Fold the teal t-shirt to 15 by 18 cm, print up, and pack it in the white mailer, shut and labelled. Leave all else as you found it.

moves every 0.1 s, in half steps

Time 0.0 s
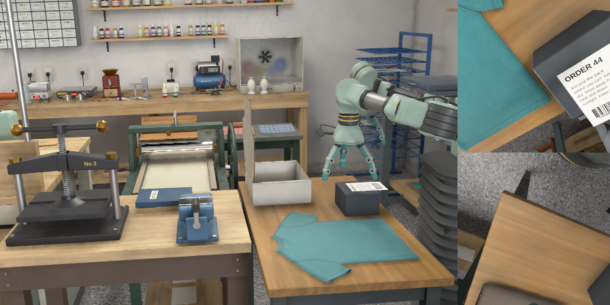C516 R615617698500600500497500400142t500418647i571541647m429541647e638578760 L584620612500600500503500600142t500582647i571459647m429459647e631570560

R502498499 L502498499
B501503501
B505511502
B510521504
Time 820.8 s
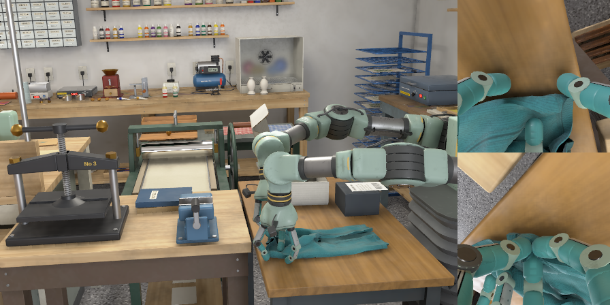C516 R524649570503593464595509531003t500489644i509502644m492504644e580585633 L525652544499600509403501475048t500532647i527484647m472484647e591583511

L504506501
L504506501
L505506503t500499500i499501500m502501500
Lt500495499i495503499m506503498
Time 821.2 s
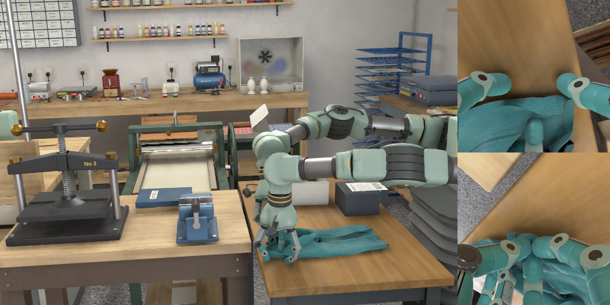C516 R524649570503593464595509531003t500489644i509502644m492504644e580585633 L526652544499600509403501475047t500531647i527485646m473485647e591583511

Lt500490496i488507496m513507495
L504504505t500483493i479512491m521512490
Lt500477489i472516484m527516484
L506500505t500481492i478512487m522513487
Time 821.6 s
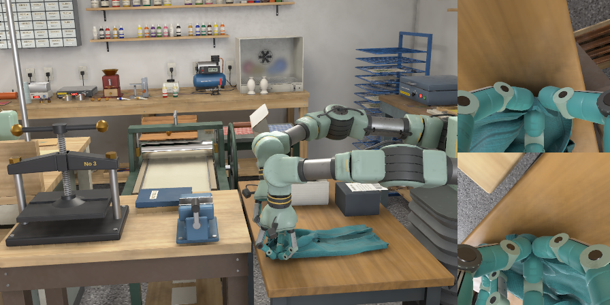C516 R524649570503593464595509531003t500489644i509502644m492504644e580585633 L526653545499600509403501475004t500512639i508497638m492497638e591584511

L505500503t500490497i488506494m512506495
L505502503t500495500i492503498m508503498
L505504503t500495500i493503499m507503499
L506506505t500496500i495502500m505502500
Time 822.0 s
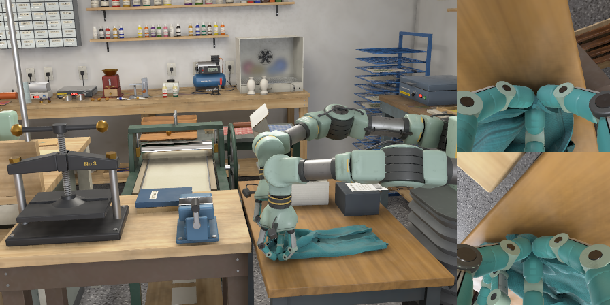C516 R524649570503593464595509531003t500489644i509502644m492504644e580585633 L526654545499600509403501475004t500512643i509497641m492496641e591584511

L506506505t500495499i495501500m504501501
Lt500498500i498499501m501500502
L506506505t500502501i503497502m496497503
L506506505t500506503i506495503m493495504
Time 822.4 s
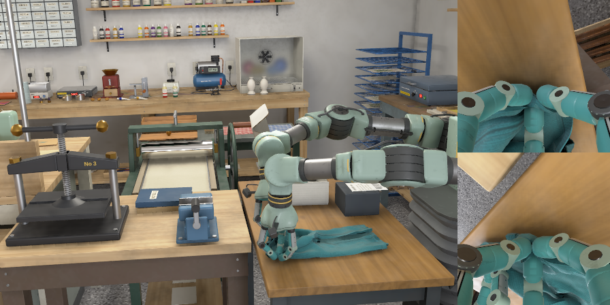C516 R524649570503593464595509531003t500489644i509502644m492504644e580585633 L526653546498600509403501475006t500512644i510495644m492495642e591584511

L506508505t500504503i503497503m494496504
L506508505t500499500i497501499m501500501
L506508505t500492497i488506495m509505496
L506506507t500484491i479511486m518510488
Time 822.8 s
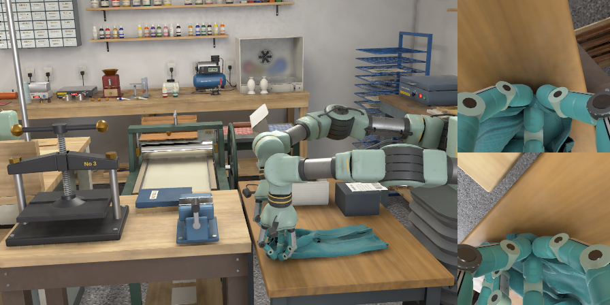C516 R524649570503593464595509531003t500489644i509502644m492504644e580585633 L526653546498600509403501475004t500511644i509496644m492495643e591584512

Lt500480488i475513481m523513483
L508504506m523513483
Li476513481
hold
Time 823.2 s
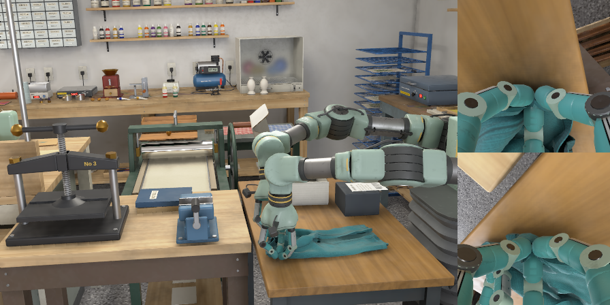C516 R524649570503593464595509531003t500489644i509502644m492504644e580585633 L526653547498600509403501475002t500510644i509496643m493496642e591584512

L505506503
hold
L505504503
hold
L505506503
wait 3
R504496501502500499500 L507500502
R504494501 L507496502
R506488500504500501500 L509486502499502498500
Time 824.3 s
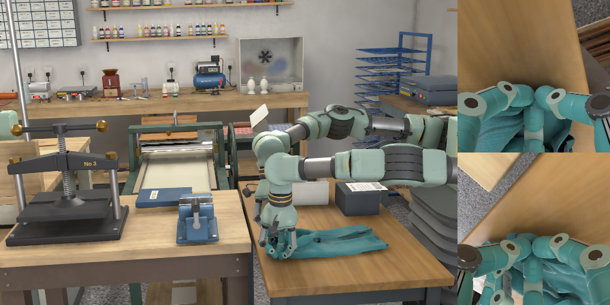C516 R524649570503594465595508531003t500489644i509502644m492504644e580585632 L526653547499600509403501475002t500510644i509497643m493496642e591584512

R508482500506500500500 L510476499i475513481
R513478500511500501500 L513466500500504500500
R515474500511502501500 L514460498t500481488
R515474500511502501500 L514458498502504499500
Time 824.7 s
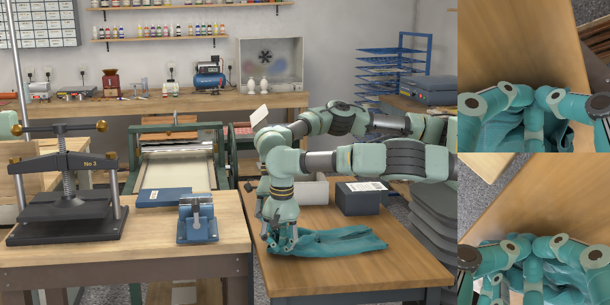C516 R526646571502595470595507531003t500489644i509502644m492504644e581581631 L528648547499600509403501477002t500510644i508497644m493496643e591580511

R515474500511500501500 L514460498502504499500
R515474502511500501500t500508496 L516462499
R518470503511500503500 L519464501501504502500
R521468502509500503500 L523462499501504504500
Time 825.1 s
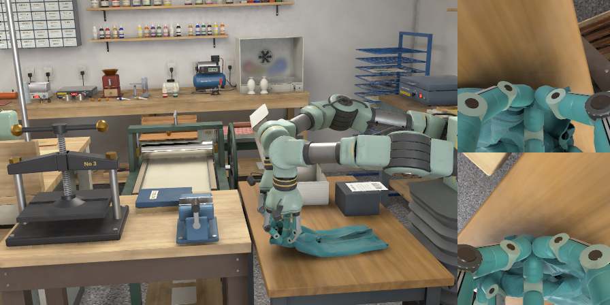C516 R528641571501597476595506531003t500489644i509502644m492504644e582577630 L530642547499599510402501479002t500510644i508497644m493496643e593576509

R526462503507500504500 L527460500501506504500
R530462503507500504500 L532462501501506504500
R531460505509500503500 L534462502499506504500
R533462505509500503500 L534464502499504504500
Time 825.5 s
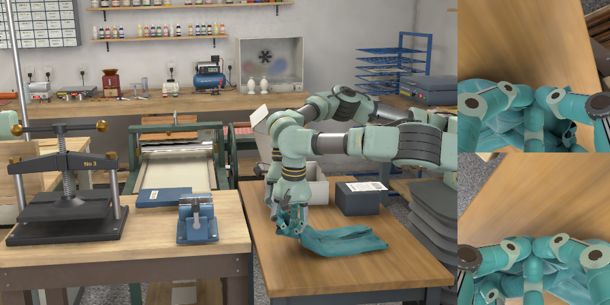C516 R532635571499598481595507531003t500489644i509502644m492504644e584570631 L535636547497599510402499482002t500510644i508497644m493496643e596571504

R535464506509502503500 L536466502499504504500
R535466506507502504500 L536470502501504504500
R537470505506500505500 L539472503501504504500
R540474507503500503500 L541474504
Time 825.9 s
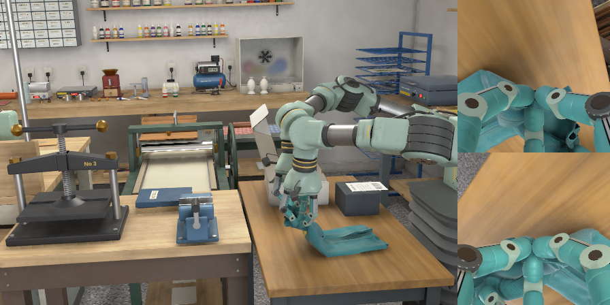C516 R538630572496599485595508531003t500489645i509502644m492504644e586563634 L540631548494599511401496484002t500510644i508497644m493496643e599566499

R542476508501500504500 L543476506499502504500
R547478511501500504500 L548478508
R553478511499500504500 L553478511499500504500
R558480512499500504500 L558480512499500504500
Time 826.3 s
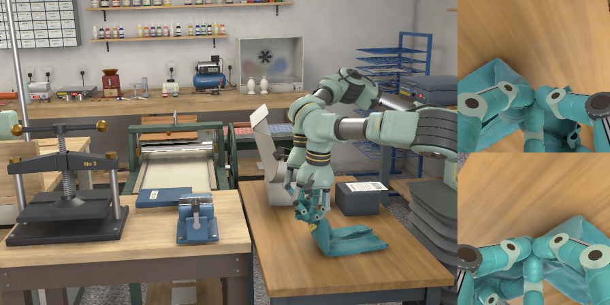C516 R545626574494599485594511531003t500489645i509502644m492504644e589558639 L548627549492599510401494485002t500510644i508497644m493496643e602561494

R560480511499500504500 L558480512499500504500
R558482512499500504500 L558482512499500504500
R556482512499500504500 L554482513501500504500
R550484512 L550486512
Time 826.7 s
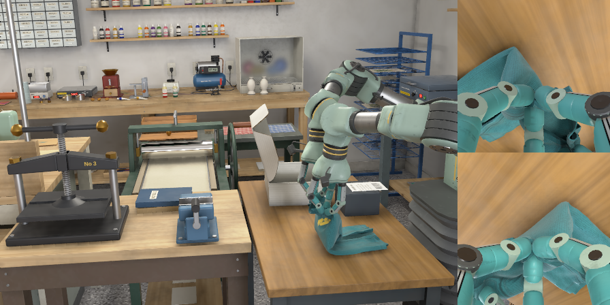C516 R555624576491598485594514531003t500489645i509502644m492504644e593553646 L558625552489599510402491485002t500510644i508497644m493496643e606558490

R543488510501500502500 L543488510501500502500
R533490507 L533490507
R525494505 L525492505
hold
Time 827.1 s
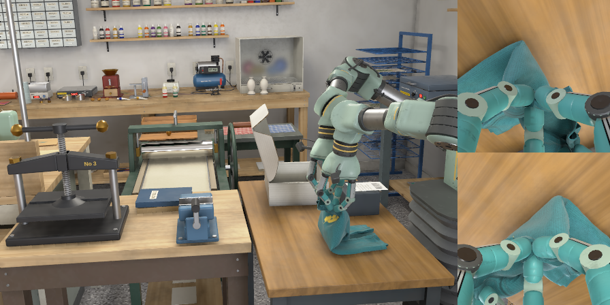C516 R560622578490598485594514531003t500489645i509502644m492504644e595550649 L563623553488599510402490485002t500510644i508497644m493496643e608556488

hold
hold
R502496501501500502500 L502498501501500502500
hold
hold
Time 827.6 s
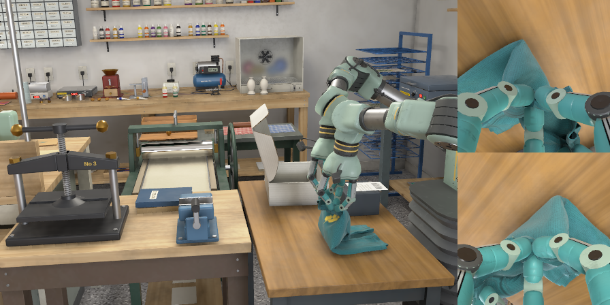C516 R560622578489598485594515531003t500489645i509502644m492504644e595550650 L563623553488599510402489485002t500510644i508497644m493496643e608556488

hold
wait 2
R500498500 L500498500
hold
hold
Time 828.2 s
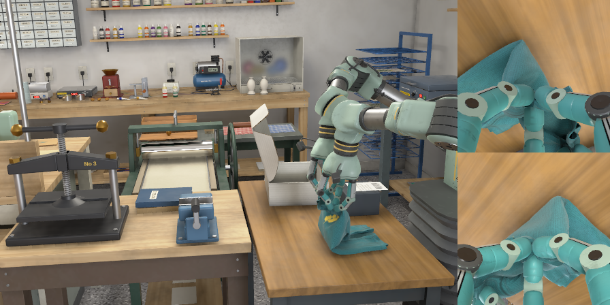C516 R560622578489598485594515531003t500489645i509502644m492504644e595550650 L563623553488599510402489485002t500510644i508497644m493496643e608556488

hold
R507498502 L506498500498500501500
R513500502e502496501 L513498502
R523502506499500502500 L522500504499502502500
R531502507 L531500505499502504500
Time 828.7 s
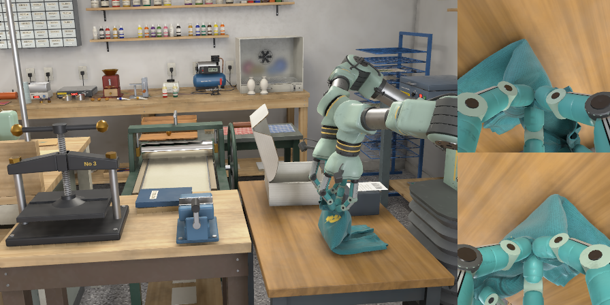C516 R562623578489598485594516531003t500489645i509502644m492504644e596549650 L565624553487599510402489485002t500510644i508497644m493496643e608555488

R540504507499500504500 L539502505500502506500
R544506508499500504500 L542502506500504506500
R544508508499500504500 L542502506499504504500
R542508508499500504500 L542504506499504504500
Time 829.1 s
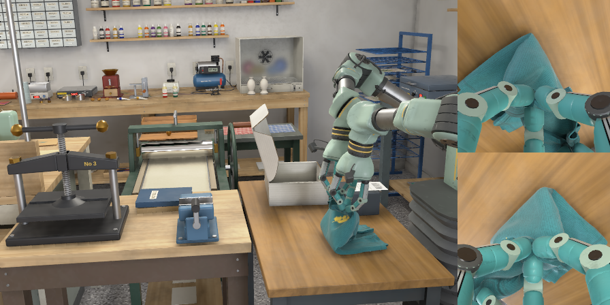C516 R569624580486598484593518530003t500489645i509502644m492504644e597548653 L571624554484598510402485487002t500510644i508497644m493496643e610554486

R538508507 L540506507499502504500
R538510507501500504500 L539508505
R537512505 L537510505499500504500
R537514505499500504500 L537512505
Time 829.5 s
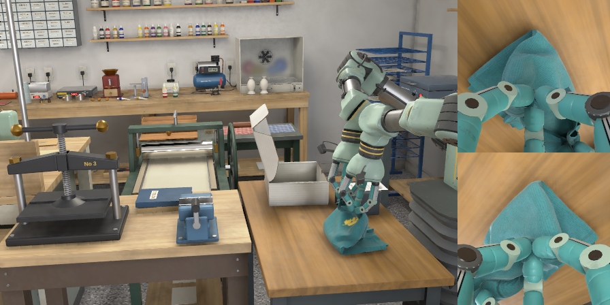C516 R575626581484598485593520531003t500489645i509502644m492504644e599547655 L578626555481598509402483488002t500510644i508497644m493496643e611554485

R537516505499502504500 L537516505499500504500e501496504
R535516506 L537518505499500504500
R535518506499500504500 L535520506499500504500
R535520504499500504500 L533520505
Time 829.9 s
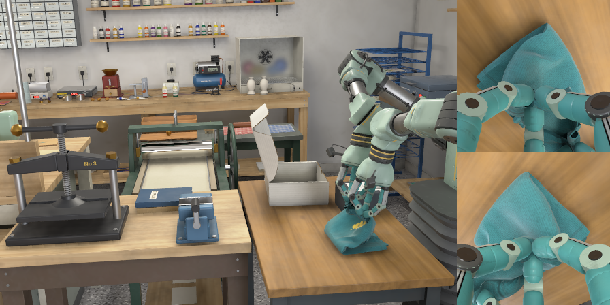C516 R581630582481597484593523530003t500489645i509502644m492504644e599546656 L583630556479597509403480488002t500510644i508497644m493496643e611553486

R533520505 L531520505501500504500
R530520503501500504500 L530520503
R528522504e498500492 L528522504499500504500
R526524503499500504500 L528524504
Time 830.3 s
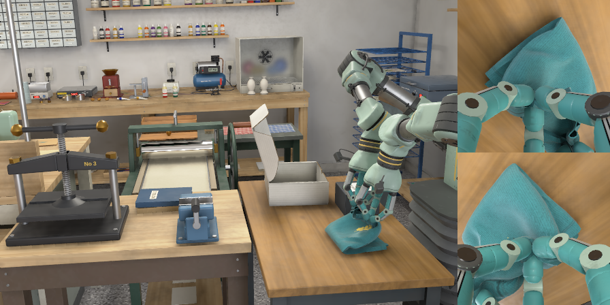C516 R586634582479597484592525530003t500489645i509502644m492504644e599546655 L588634557477597509403478488002t500510644i508497644m493496643e610554486

R526526505 L526526505499500504500
R526528505499500504500 L526528503
R525530505 L524530503501500504500
R524530503501500504500 L523530501
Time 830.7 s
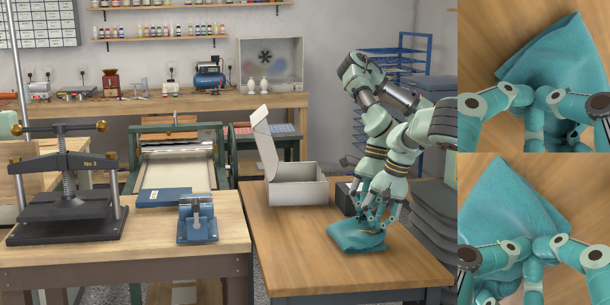C516 R589639583477596484592527530003t500489645i509502644m492504644e598547654 L592639558475596509404476488002t500510644i508497644m493496643e608556487

R521528502 L521528502499500502500
R519524501499500502500 L520524502499500502500
R515518502499500502500 L515518502
R509510503 L511510501
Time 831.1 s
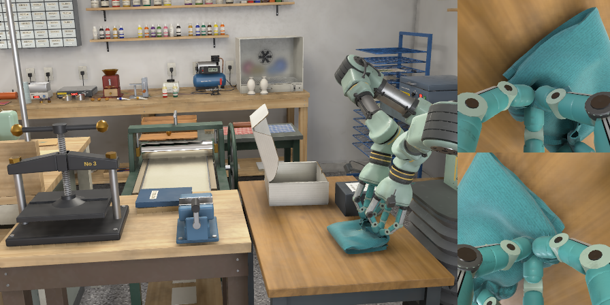C516 R592643583476596483591528530003t500489645i509502644m492504644e596549652 L595643558474596508404475488002t500510644i508497644m493496643e606558489

R507506502 L506504500
hold
L502500501
hold
hold
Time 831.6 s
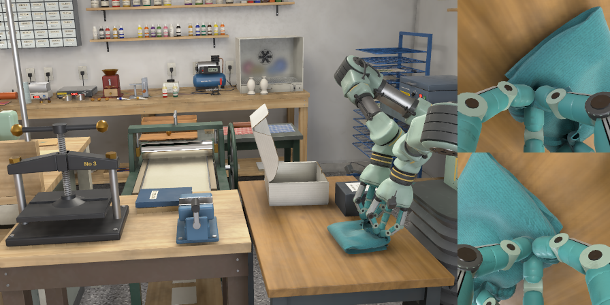C516 R592644584475596483591529530003t500489645i509502644m492504644e595550651 L595644558474596509404475488002t500510644i508497644m493496643e606559490

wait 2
R500498500 L500498500 B499500500
R498498499 L498498499 B498500500
R494496500 L494498500 B496500500
R492496500 L491496498 B495500500
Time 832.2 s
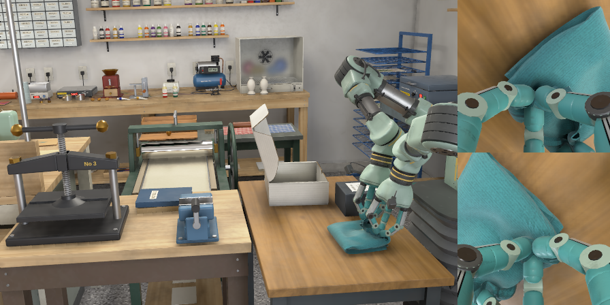C516 R592644583476596483591528530003t500489645i509502644m492504644e596550651 L595644558474596509404475488002t500510644i508497644m493496643e606559490

R487496500 L487496500 B493500500
R483498499 L483496499 B492500500
R479498498 L479498498 B490500500
R477498499e498502499 L477498499501500502500 B489500500
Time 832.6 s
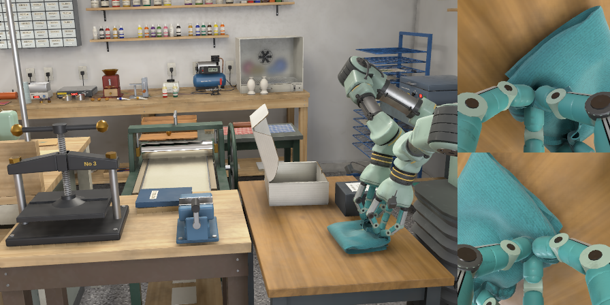C516 R593644584476596483591528530003t500489645i509502644m492504644e599551652 L595644558474596509404475488002t500510644i508497644m493496643e610559489

R474498497 L474498497 B488500500
R472496498 L472498498 B487500500
R468498499 L468498497e500502500 B485500500
R466498498 L466498498 B484500500
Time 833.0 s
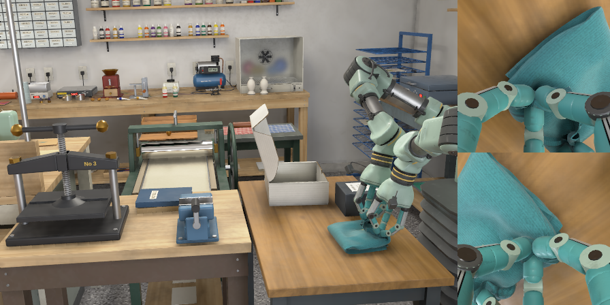C516 R593644583476596483591528530003t500489645i509502644m492504644e604551653 L595644558473596509404475488002t500510644i508497644m493496643e615560489

R464498498 L464496498 B484500500
R463498496 L464498498 B484500499
R460498498 L460498498 B483500499
R460498498 L460498498 B482500500
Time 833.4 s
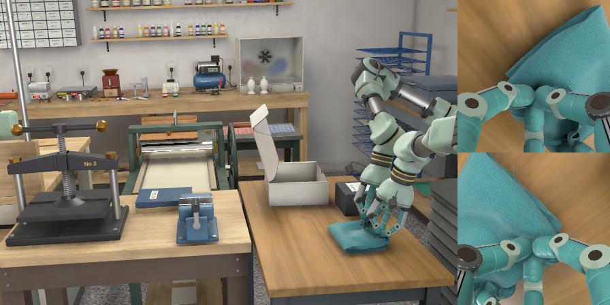C516 R593644584476596483591528530003t500489645i509502644m492504644e610552654 L595644558473596509404474488002t500510644i508497644m493496643e621560489

R460496498 L460496498 B482500500
R461496497 L462498499 B483500500
R461498497 L461498497 B483500500
R460500498 L460500498 B483500500
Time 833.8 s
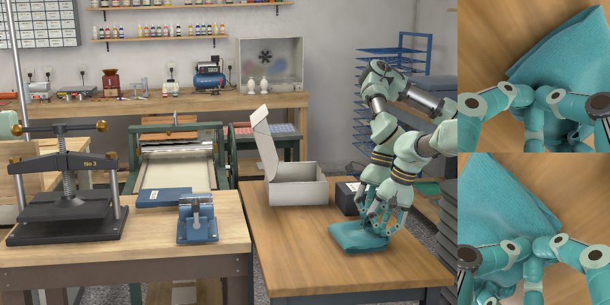C516 R593644584476596483591528530003t500489645i509502644m492504644e616554655 L595644558473596509404474488002t500510644i508497644m493496643e628562490

R462498499 L461498497 B483500500
R464496498 L464496498 B484500500
R466496498 L466496498 B484500500
R466498498 L466498498 B485500499
